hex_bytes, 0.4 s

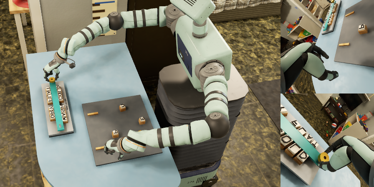R -345 1247 1263, -1 100 0, -94 -1 -33, 14, tips 13 20 104, 14 57 105, 5 38 53. L -17 1204 805, 0 100 0, 90 0 -43, 27, tips 12 -12 104, 13 -67 105, 5 -36 62. Base. Camera 1308, 5 72 69, 100 -8 0

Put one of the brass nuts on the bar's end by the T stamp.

8037F9820800800800FFF800800800800800800800800800800800800800800800A8F800800800800800800800800800800800800
